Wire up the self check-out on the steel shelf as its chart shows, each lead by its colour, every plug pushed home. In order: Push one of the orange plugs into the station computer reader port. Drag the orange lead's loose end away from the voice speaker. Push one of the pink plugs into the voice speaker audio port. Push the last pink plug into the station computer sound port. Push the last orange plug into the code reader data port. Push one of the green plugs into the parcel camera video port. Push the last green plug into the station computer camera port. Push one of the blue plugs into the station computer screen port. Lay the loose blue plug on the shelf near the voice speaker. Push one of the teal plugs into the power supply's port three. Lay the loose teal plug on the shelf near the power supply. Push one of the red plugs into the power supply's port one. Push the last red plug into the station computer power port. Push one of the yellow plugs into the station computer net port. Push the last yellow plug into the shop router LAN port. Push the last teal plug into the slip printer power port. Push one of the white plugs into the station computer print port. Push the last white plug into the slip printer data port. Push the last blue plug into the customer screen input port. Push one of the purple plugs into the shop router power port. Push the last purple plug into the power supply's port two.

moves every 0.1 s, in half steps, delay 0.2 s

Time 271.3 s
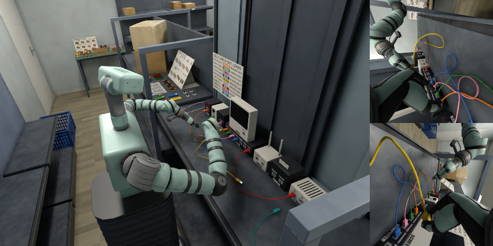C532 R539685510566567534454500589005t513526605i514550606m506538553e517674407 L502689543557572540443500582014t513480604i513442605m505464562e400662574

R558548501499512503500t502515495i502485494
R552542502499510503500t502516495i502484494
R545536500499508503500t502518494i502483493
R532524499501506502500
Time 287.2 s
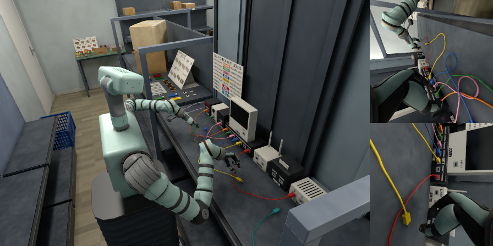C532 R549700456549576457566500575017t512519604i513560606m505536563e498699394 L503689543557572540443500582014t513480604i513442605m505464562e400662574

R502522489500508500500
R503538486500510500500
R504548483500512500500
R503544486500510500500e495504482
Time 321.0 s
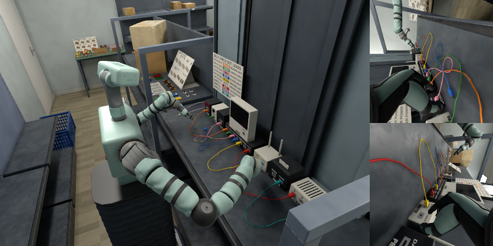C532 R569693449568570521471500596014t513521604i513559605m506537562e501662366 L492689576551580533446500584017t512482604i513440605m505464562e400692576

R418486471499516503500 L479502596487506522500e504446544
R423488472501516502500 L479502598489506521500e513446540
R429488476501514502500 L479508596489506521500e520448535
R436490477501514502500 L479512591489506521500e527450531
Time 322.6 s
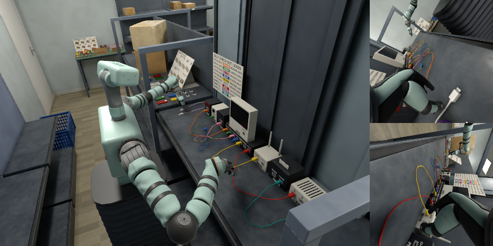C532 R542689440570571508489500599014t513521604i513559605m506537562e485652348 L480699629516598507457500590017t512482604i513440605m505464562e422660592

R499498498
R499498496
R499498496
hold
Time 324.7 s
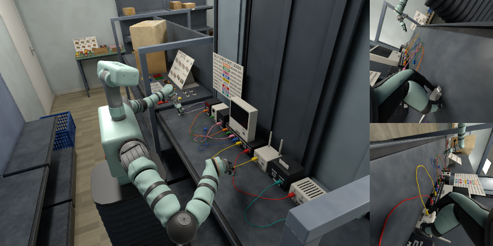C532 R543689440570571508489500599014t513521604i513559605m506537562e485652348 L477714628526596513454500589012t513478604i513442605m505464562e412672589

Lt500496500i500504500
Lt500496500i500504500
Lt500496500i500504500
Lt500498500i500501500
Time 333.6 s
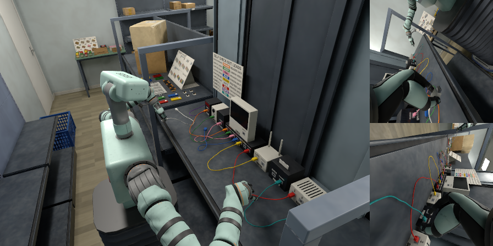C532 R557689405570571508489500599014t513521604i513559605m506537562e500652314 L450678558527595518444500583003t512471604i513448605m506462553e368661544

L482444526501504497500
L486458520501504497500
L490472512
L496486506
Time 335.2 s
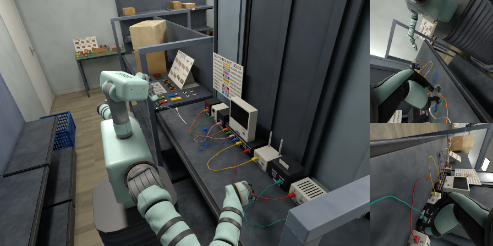C532 R557689405570571508489500599014t513521604i513559605m506537562e500652314 L445664566529594517448500585003t512471604i513448605m506462553e368652546

hold
hold
hold
hold
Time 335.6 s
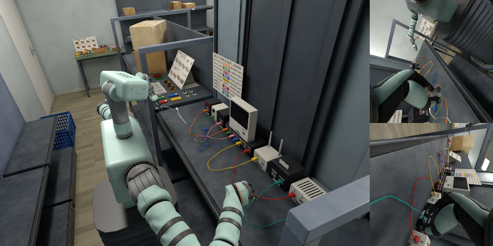C532 R557689405570571508489500599014t513521604i513559605m506537562e500652314 L445664566529594517448500585003t512471604i513448605m506462553e368652546

Lt503486495
hold
hold
hold
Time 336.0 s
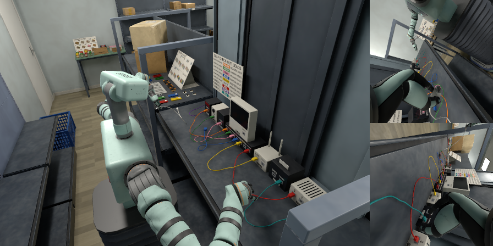C532 R557689405570571508489500599014t513521604i513559605m506537562e500652314 L445664566529594517448500585003t513471604i513448605m506462553e368652546

hold
hold
hold
hold
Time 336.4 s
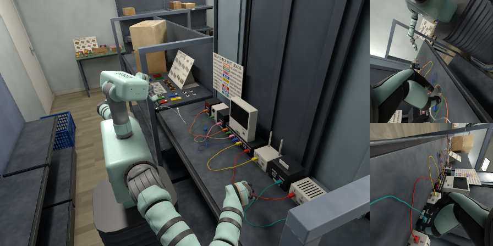C532 R557689405570571508489500599014t513521604i513559605m506537562e500652314 L445664566529594517448500585003t513471604i513448605m506462553e368652546

L506494500502498499500
L515492499503494497500
L525488497504490494500
L533484496506488493500
L543476494507484491500
L551468493509480490500
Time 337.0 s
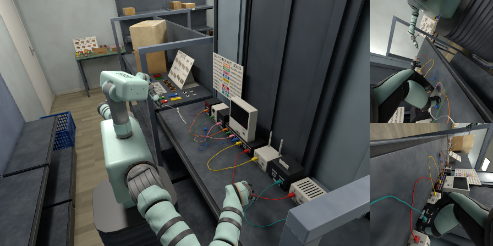C532 R557689405570571508489500599014t513521604i513559605m506537562e500652314 L449662566531593521443500582003t513471604i513448605m506462553e370653548

L558458491510478488500
L562450489511476485500
L557442487512478487500
L548436486512480487500
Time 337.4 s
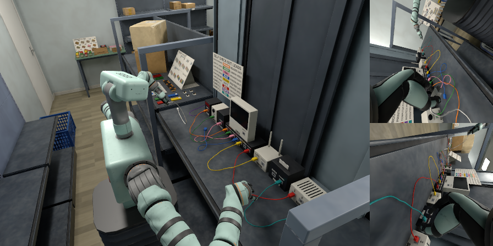C532 R557689405570571508489500599014t513521604i513559605m506537562e500652314 L461655565533588533431499573003t513471604i513448605m506462553e375650551

L540430487510484488500
L532424490511488489500
L527420487510490492500
L523418483510494492500
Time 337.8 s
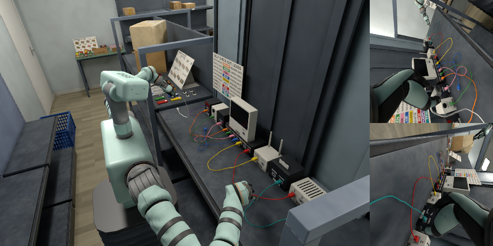C532 R557689405570571508489500599014t513521604i513559605m506537562e500652314 L472641563535582545422499562003t513471604i513448605m506462553e380640555

L520418486508496493500
L517418489506498493500
L517414487506500493500
L516414485507502495500
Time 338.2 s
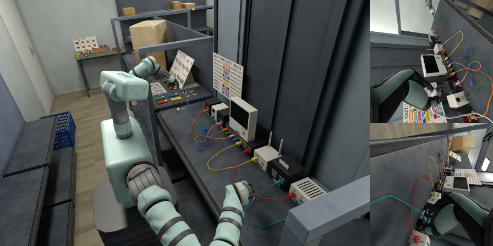C532 R557689405570571508489500599014t513521604i513559605m506537562e500652314 L478622560537577552419500559003t513471604i513448605m506462553e386627557

L513414484505502496500
L513414484503504497500
L514416486503506497500
L513418489503506497500
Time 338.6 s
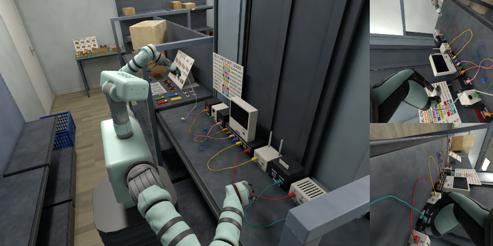C532 R557689405570571508489500599014t513521604i513559605m506537562e500652314 L481605558539575553420500560003t513471604i513448605m506462553e392613555

L513426489503506497500
L512434491502506499500
L508446493502504499500
L507456495501502497500
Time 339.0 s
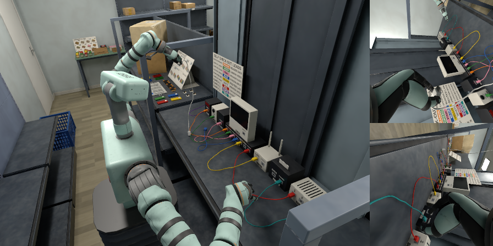C532 R557689405570571508489500599014t513521604i513559605m506537562e500652314 L485589555543574552423500564003t513471604i513448605m506462553e397601550

L503468497501502497500
L501478497
L499488498
hold
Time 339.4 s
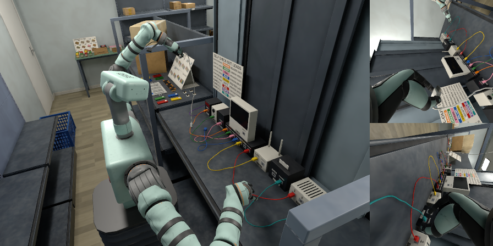C532 R557689405570571508489500599014t513521604i513559605m506537562e500652314 L486580554544573552424500565003t513471604i513448605m506462553e400596548

hold
hold
Lt500486495
hold
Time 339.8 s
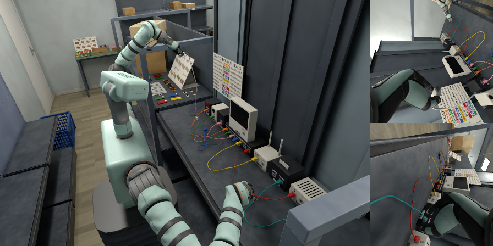C532 R557689405570571508489500599014t513521604i513559605m506537562e500652314 L486580554544573552424500565003t513471604i513448605m506462553e400596548

hold
hold
hold
hold
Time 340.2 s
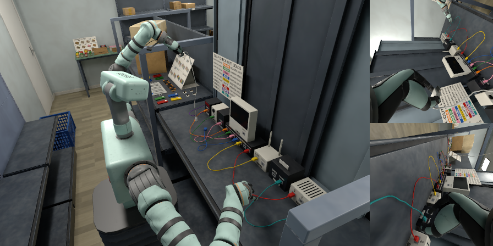C532 R557689405570571508489500599014t513521604i513559605m506537562e500652314 L486580554544573552424500565003t512471604i513448605m506462553e400596548

hold
hold
hold
hold
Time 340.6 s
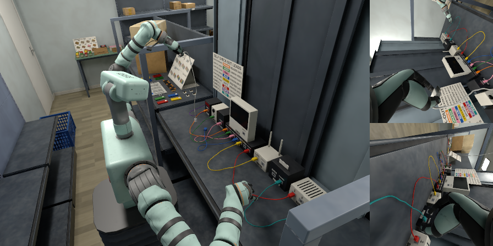C532 R557689405570571508489500599014t513521604i513559605m506537562e500652314 L486580554544573552424500565003t512471604i513448605m506462553e400596548

hold
hold
hold
hold
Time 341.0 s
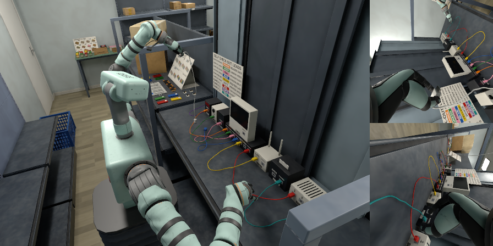C532 R557689405570571508489500599014t513521604i513559605m506537562e500652314 L486580554544573552424500565003t512471604i513448605m506462553e400596548

hold
hold
hold
hold
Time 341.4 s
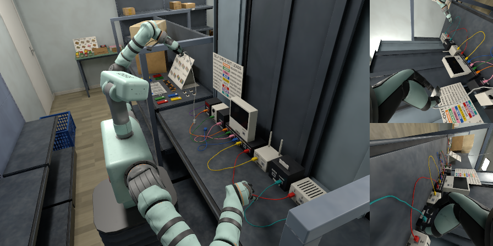C532 R557689405570571508489500599014t513521604i513559605m506537562e500652314 L486580554544573552424500565003t512471604i513448605m506462553e400596548

hold
hold
hold
hold
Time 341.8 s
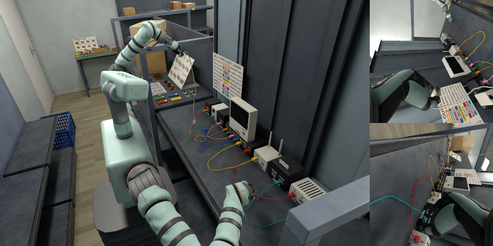C532 R557689405570571508489500599014t513521604i513559605m506537562e500652314 L486580554544573552424500565003t512471604i513448605m506462553e400596548

hold
hold
hold
hold
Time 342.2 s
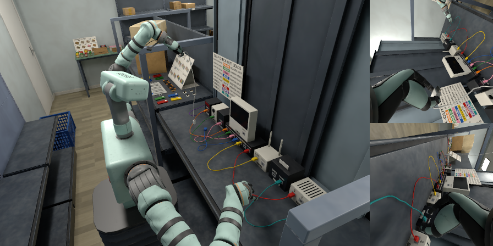C532 R557689405570571508489500599014t513521604i513559605m506537562e500652314 L486580554544573552424500565003t512471604i513448605m506462553e400596548

hold
hold
hold
L497496499
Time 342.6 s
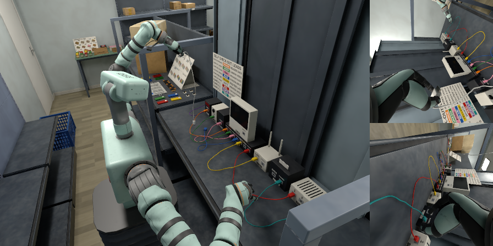C532 R557689405570571508489500599014t513521604i513559605m506537562e500652314 L486580554544573552424500565003t512471604i513448605m506462553e400596548

hold
hold
hold
hold
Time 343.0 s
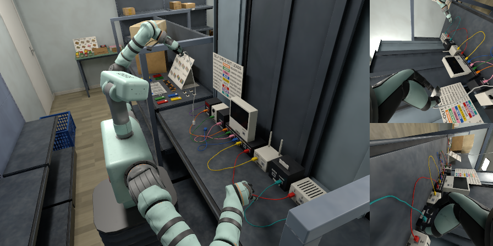C532 R557689405570571508489500599014t513521604i513559605m506537562e500652314 L486580554544573552424500565003t512471604i513448605m506462553e400596547

hold
Lt502486495
hold
hold
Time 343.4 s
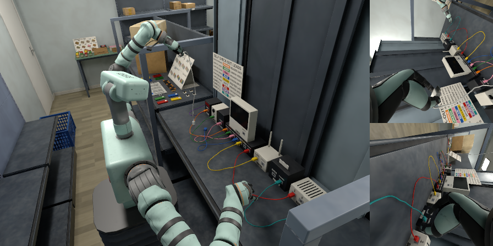C532 R557689405570571508489500599014t513521604i513559605m506537562e500652314 L486580554544573552424500565003t512471604i513448605m506462553e400596548

hold
hold
hold
hold
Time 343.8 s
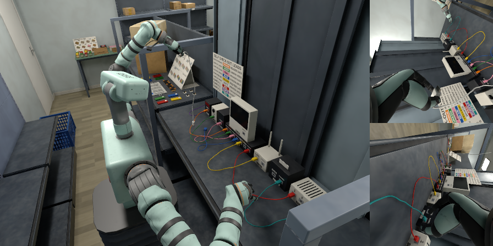C532 R557689405570571508489500599014t513521604i513559605m506537562e500652314 L486580554544573552424500565003t513471604i513448605m506462553e400596547

hold
hold
hold
hold
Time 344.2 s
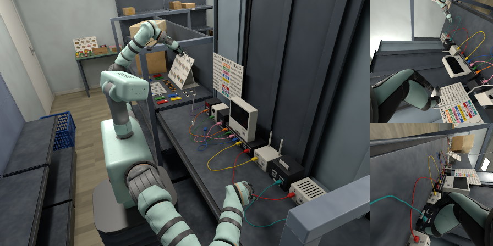C532 R557689405570571508489500599014t513521604i513559605m506537562e500652314 L486580554544573552424500565003t513471604i513448605m506462553e400596547

hold
hold
hold
hold
hold
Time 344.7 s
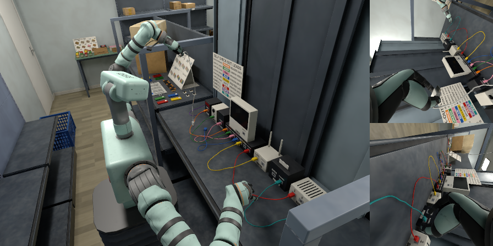C532 R557689405570571508489500599014t513521604i513559605m506537562e500652314 L486580554544573552424500565003t513471604i513448605m506462553e400596547

L497496499499502498500
L497496497497502497500
L497496497493500494500
L497494497492500490500
L494494496491500486500
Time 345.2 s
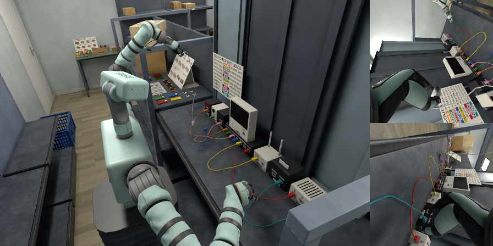C532 R557689405570571508489500599014t513521604i513559605m506537562e500652314 L487580554547573550425503566003t513471604i513448605m506462553e399597548

L493494494488500485500
L492496497487502482500
L492496497483502479500
L491494493480502476500
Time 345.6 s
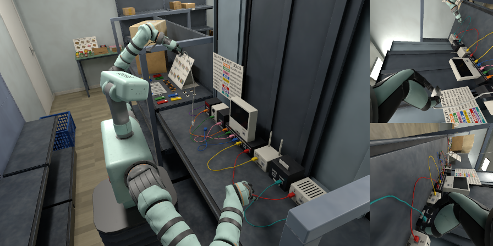C532 R557689405570571508489500599014t513521604i513559605m506537562e500652314 L486579553555571543426518565003t513471604i513448605m506462553e396602551

L492494490479502474500
L493496492479502474500
L493496492477502473500
L493496492476502471500
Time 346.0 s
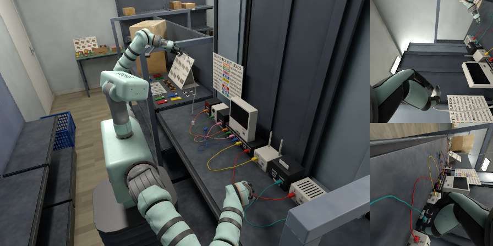C532 R557689405570571508489500599014t513521604i513559605m506537562e500652314 L485579551569565532432541561003t513471604i513448605m506462553e392611554

L492496490476502471500
L494496489477502473500
L496494489475504473500e482544505
L496496484475506473500e484538502
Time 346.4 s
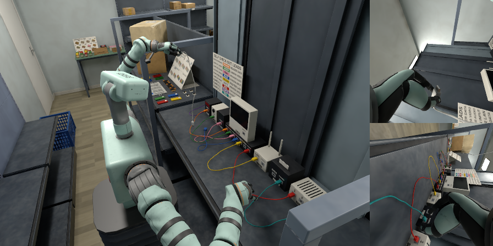C532 R557689405570571508489500599014t513521604i513559605m506537562e500652314 L484578549582554520445565552003t513471604i513448605m506462553e389622557

L498496479477506474500
L503494475479510478500
L508496471480514480500
L514496465483516483500
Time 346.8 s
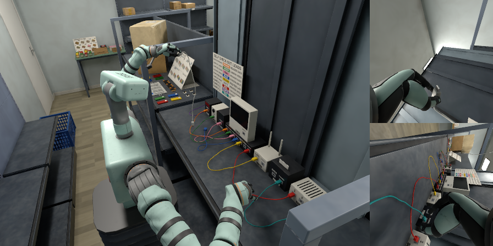C532 R557689405570571508489500599014t513521604i513559605m506537562e500652314 L485577544592538505463584540003t513471604i513448605m506462553e387629557

L517496461486518486500
L522494457490522491500
L525494454494524496500
L528494451499526498500
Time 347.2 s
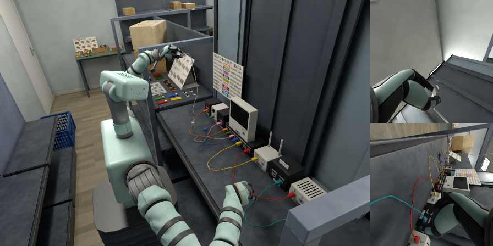C532 R557689405570571508489500599014t513521604i513559605m506537562e500652314 L489576536595530490475590536003t513471604i513448605m506462553e390631558

L532494449503528501500e557492515
L535494446508530505500e568494517
L538494443513530506500e585490515
L540494442518530508500e597492512
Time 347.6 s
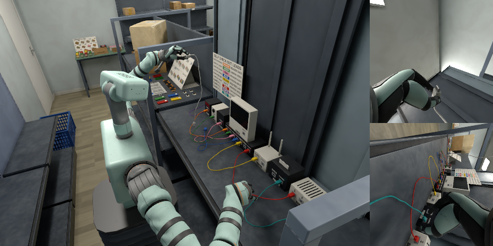C532 R557689405570571508489500599014t513521604i513559605m506537562e500652314 L496576525591532472482589542003t513471604i513448605m506462553e401629561

L539494440521530509500e610498507
L540492438523528509500e615496499
L542492435524524508500e615486488
L541492433528522506500e604474480
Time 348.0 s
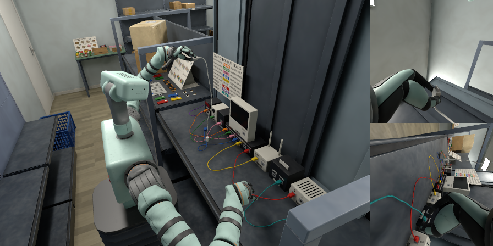C532 R557689405570571508489500599014t513521604i513559605m506537562e500652314 L506575512580543458487581558003t513471604i513448605m506462553e424627563

L542494430529520508500e592460471
L544496430531518508500e587456465
L545498427532516505500e584456457
L546498425532514505500e577448449
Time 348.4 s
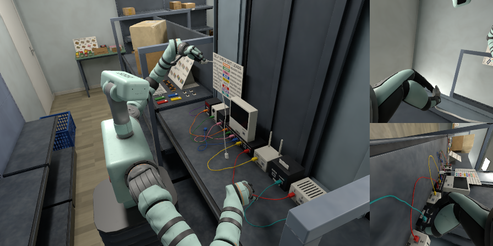C532 R557689405570571508489500599014t513521604i513559605m506537562e500652314 L516575497570557457493566575003t513471604i513448605m506462553e445619557

L547504422533510507500
L547504422534508506500
L547500420536506504500
L545498421534504504500
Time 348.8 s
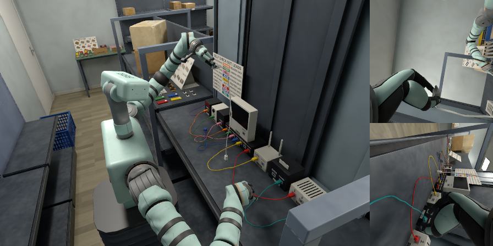C532 R557689405570571508489500599014t513521604i513559605m506537562e500652314 L526576481563570466499545590003t513471604i513448605m506462553e461608544

L544498425533502502500
L540500431530502501500
L535502440527502503500
L531504452524500502500
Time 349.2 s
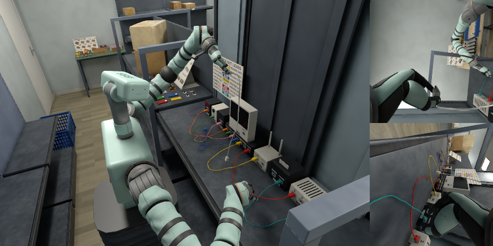C532 R557689405570571508489500599014t513521604i513559605m506537562e500652314 L537577464559578482502521598003t513471604i513448605m506462553e472596526

L527504460522500500500
L522502468515498501500
L516500475513498501500
L511500483511500500500
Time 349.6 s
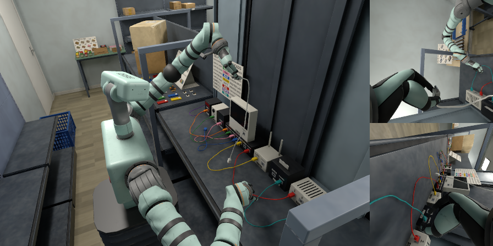C532 R557689405570571508489500599014t513521604i513559605m506537562e500652314 L543578455558581494502506600003t513471604i513448605m506462553e477590510

L504498488506500500500
L500498496
hold
hold
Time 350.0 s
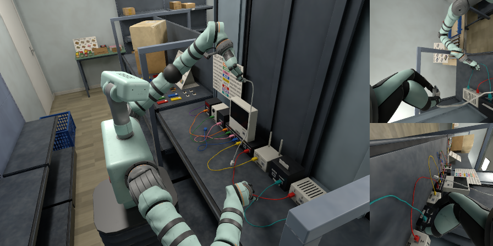C532 R557689405570571508489500599014t513521604i513559605m506537562e500652314 L545578451557582499502500600003t513471604i513448605m506462553e478588504

hold
hold
hold
hold
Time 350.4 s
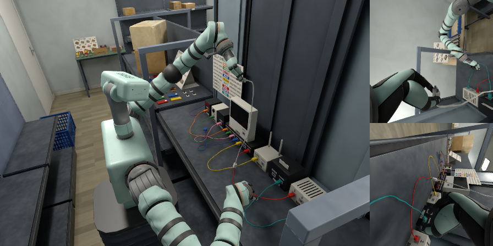C532 R557689405570571508489500599014t513521604i513559605m506537562e500652314 L546578452557582499502500600003t513471604i513448605m506462553e478588504

L494496502
hold
hold
hold
